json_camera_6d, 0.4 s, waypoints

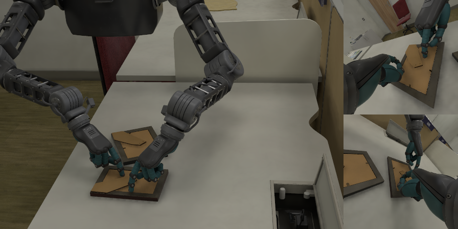R -195 156 1475, 9 90 42, 73 23 -64, 0, tips 33 78 94, 29 109 122, 5 40 64, -10 38 58. L -50 183 1384, 5 89 45, 79 -31 53, 0, tips 33 -78 94, 29 -110 121, 5 -40 64, -10 -38 59. Base. Camera 813, -5 -89 -45
{"right": {"position": [-0.195, 0.156, 1.475], "rotation": [0.676, -0.367, 0.639, 0.732, 0.231, -0.641], "gripper": 0.000, "thumb": [0.033, 0.078, 0.094], "index": [0.029, 0.109, 0.122], "middle": [0.005, 0.040, 0.064], "ring": [-0.010, 0.038, 0.058]}, "left": {"position": [-0.050, 0.183, 1.384], "rotation": [-0.607, -0.335, 0.720, 0.793, -0.309, 0.525], "gripper": 0.000, "thumb": [0.033, -0.078, 0.094], "index": [0.029, -0.110, 0.121], "middle": [0.005, -0.040, 0.064], "ring": [-0.010, -0.038, 0.059]}, "base": [0.000, 0.000, 0.000]}

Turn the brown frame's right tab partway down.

{"right": {"position": [-0.197, 0.164, 1.484], "rotation": [0.677, -0.361, 0.641, 0.734, 0.272, -0.622], "gripper": 0.000, "thumb": [0.033, 0.078, 0.094], "index": [0.028, 0.098, 0.125], "middle": [0.005, 0.040, 0.064], "ring": [-0.010, 0.038, 0.058]}, "left": {"position": [-0.048, 0.184, 1.399], "rotation": [-0.607, -0.335, 0.720, 0.793, -0.309, 0.525], "gripper": 0.000, "thumb": [0.033, -0.078, 0.094], "index": [0.029, -0.109, 0.121], "middle": [0.005, -0.040, 0.063], "ring": [-0.010, -0.037, 0.058]}, "base": [0.000, 0.000, 0.000]}
